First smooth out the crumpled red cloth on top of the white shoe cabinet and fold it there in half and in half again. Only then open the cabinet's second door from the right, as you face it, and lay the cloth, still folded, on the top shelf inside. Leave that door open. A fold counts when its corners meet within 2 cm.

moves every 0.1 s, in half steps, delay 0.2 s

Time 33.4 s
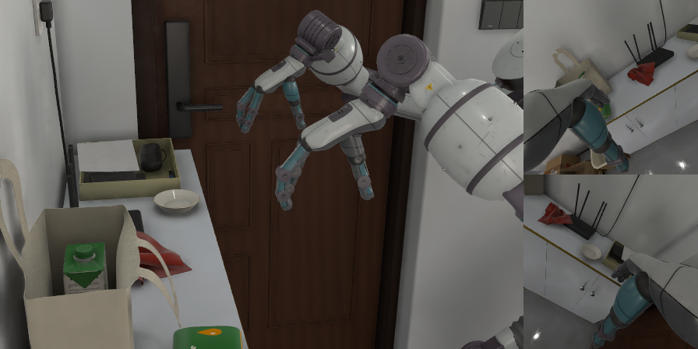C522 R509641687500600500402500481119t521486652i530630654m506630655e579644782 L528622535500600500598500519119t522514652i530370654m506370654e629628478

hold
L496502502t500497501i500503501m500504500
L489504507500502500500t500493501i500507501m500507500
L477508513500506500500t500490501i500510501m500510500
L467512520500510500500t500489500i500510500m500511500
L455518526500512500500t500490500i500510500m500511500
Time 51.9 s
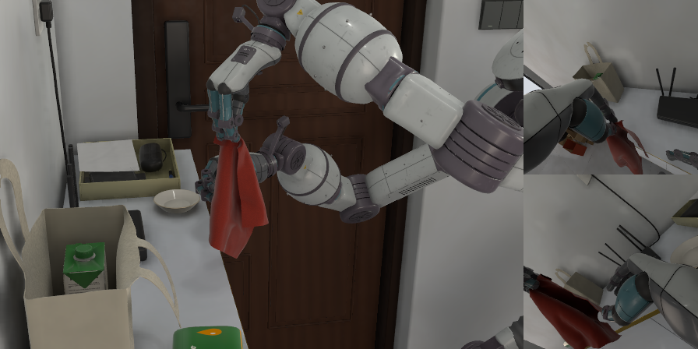C522 R484649603496509401400500504034t521531653i530585654m506586655e570711732 L485607572491599506556500583000t520452652i529436655m504442653e586596523

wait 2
R501502488t500502500i500498500m500497499
R501504476t500503500i500499500m500498500
R503506460t501511498i500494499m500496499
R505506451497500500500t500502500i500498500m500499500
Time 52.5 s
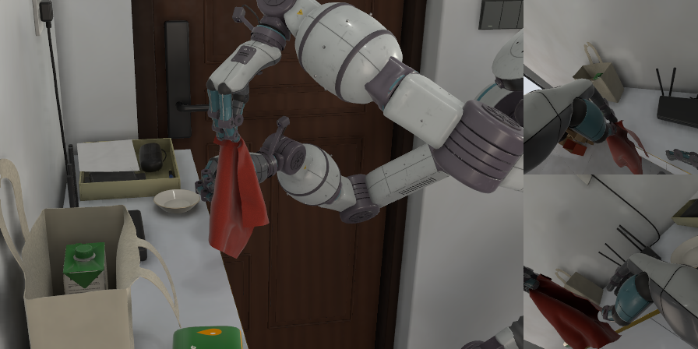C522 R484649603496509401400500504034t521531653i530585654m506585655e570711731 L485607572491599506556500583000t520452652i529436655m504442653e586596523

R502504451t500505499i500496499m500498499
R497504455t499496501i500502500m500500501
R495502461i500501501
R493502464i500502501
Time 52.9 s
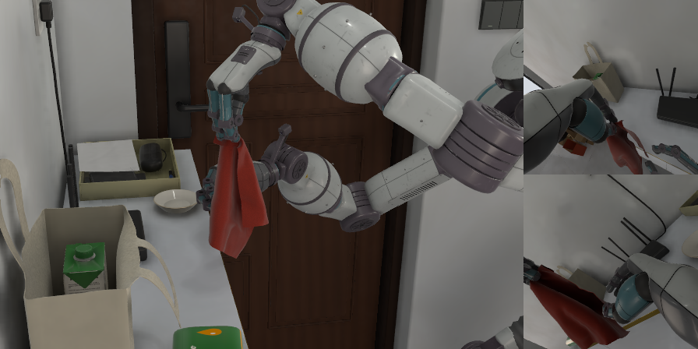C522 R484650594496508400400500504024t522537652i530581654m506582654e569714722 L485607572491599506556500583000t520452652i529436655m504442653e586596523

R494500472
R495500481
hold
R500500497
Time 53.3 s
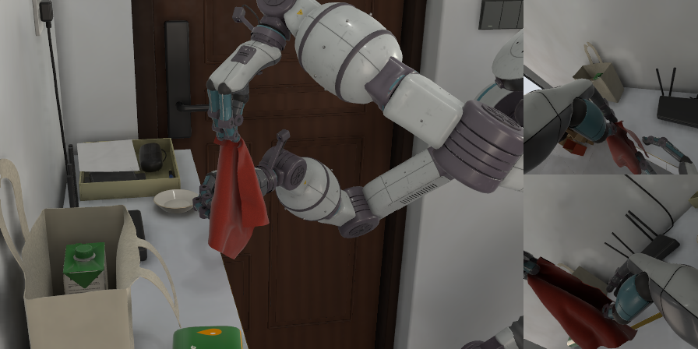C522 R483650585496508400400500504028t521534653i530582655m506582655e567714715 L485607572491599506556500583000t521452652i529436655m504442653e586596523

hold
hold
hold
hold
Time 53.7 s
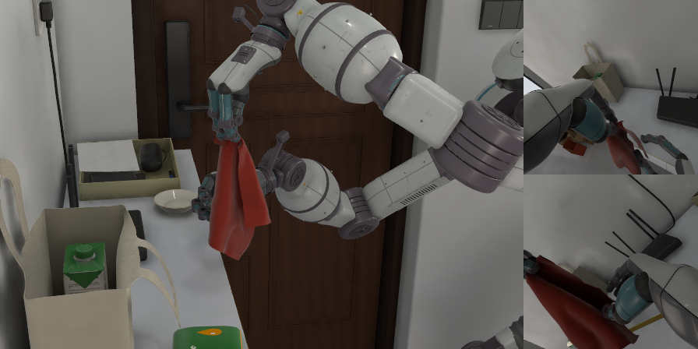C522 R483651584496508400400500504028t521534653i530582655m506582655e566714714 L485607572491599506556500583000t521452652i529436655m504442653e586596523

hold
hold
hold
hold
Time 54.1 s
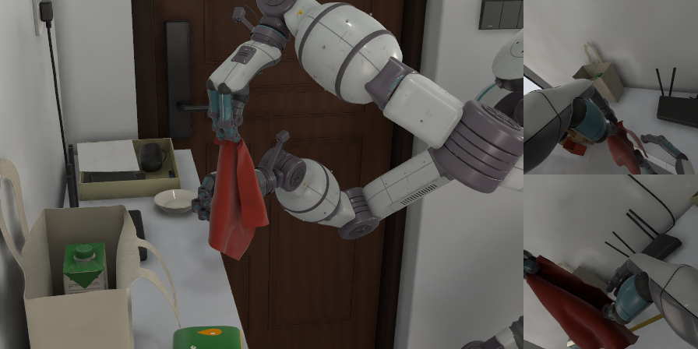C522 R483651584496508400400500504028t521534653i530582655m506582655e566714714 L485607572491599506556500583000t521452652i529436655m504442653e586596523

hold
R501500508t500502500i500498500m500497499
R503500515t500505500i500495500m500494499
R503500512i500495500m500494500
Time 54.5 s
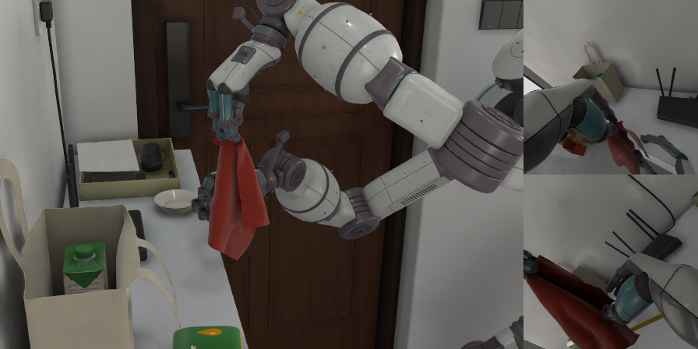C522 R483651584496508400400500504028t521534653i530582655m506582655e566714714 L485607572491599506556500583000t521452652i529436655m504442653e586596523

Rt500504500i500495500m500495500
Rt500503500i500495500m500495500
Rt500503500i500495500m500495500
Rt500504500i500495500m500495500
